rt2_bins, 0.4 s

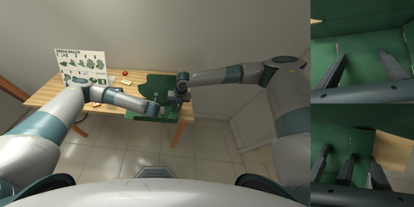R 535 -139 873, 0 0 -100, -9 -100 0, 34. L 550 4 839, 54 -4 -84, -8 -100 0, 80. Base. Head 0 52. Camera 128 -1 1469, 61 0 -79, 0 -100 0

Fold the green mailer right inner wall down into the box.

0 128 128 128 128 128 128 191 128 128 128 128 128 128 96 128 128 128 128 128
